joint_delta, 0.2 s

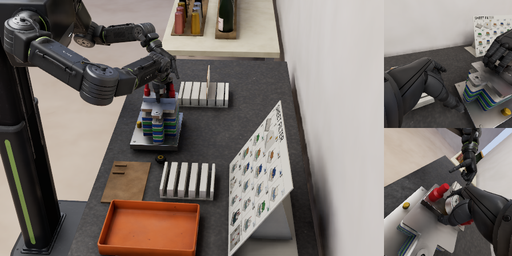R joints 76 35 -97 103 91 -44 -28, 440 -5 967, 0 0 -100, 0 100 0, 30, tips 15 21 106, 21 64 106, 3 64 104, -10 75 102, -23 77 91. L joints -5 37 -8 123 51 -56 37, 441 158 964, -1 -64 -77, -100 1 0, 59, tips 12 10 103, 13 -87 105, 5 -36 63, -8 -34 56, -18 -32 50. Torso joints 820. Base. Camera 698 -1558 1882, -8 83 -56, 100 8 -1

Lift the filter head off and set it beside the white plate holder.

R512507508512508489507485t502530489i498485497m500487495r500500500l500501500 L499500500501500501500501t500499500i501497499m500499500r500500499l500500500 B500500500
